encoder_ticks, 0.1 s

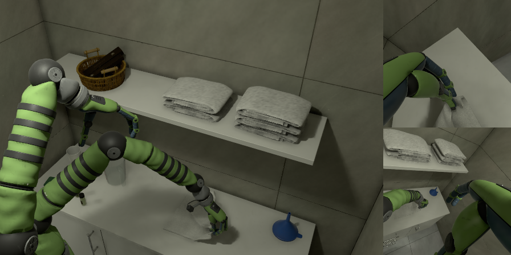R joints -84 26 -30 44 -29 105 41, 356 69 755, 0 0 -100, 100 0 0, 118, tips 15 -28 141, 23 110 144, 6 110 144. L joints -13 49 -15 89 -139 -23 101, 724 119 98, -2 2 -100, -71 71 3, 2, tips 15 -30 146, 24 -47 144, 6 -46 144. Torso joints 529. Camera 307 -749 1414, 27 74 -62, 94 -34 0
1089,2345,1706,2546,1715,3238,2514,118,15,-28,141,23,110,144,6,110,144,1896,2602,1879,3063,462,1786,3201,2,15,-30,146,24,-47,144,6,-46,144,529

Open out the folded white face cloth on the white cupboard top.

1089,2345,1706,2546,1715,3238,2514,118,15,-28,141,23,110,144,6,110,144,1919,2670,1911,3009,488,1812,3172,0,16,-46,145,21,-37,140,6,-41,141,529
